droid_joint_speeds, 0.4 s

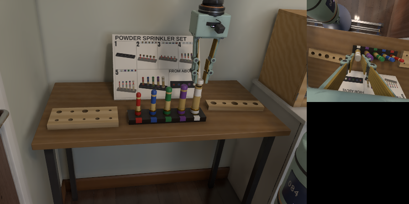R joints 43 14 128 0 38 46, 407 -358 988, 0 0 -100, 100 0 0, 29. Torso joints 20. Base. Camera 766 509 1368, -18 -86 -48, -98 17 6

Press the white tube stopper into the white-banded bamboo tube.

[0.00, 0.03, 0.02, 0.00, -0.04, 0.00, 1.00, 0.000, 0.000, 0.000, 0.000]
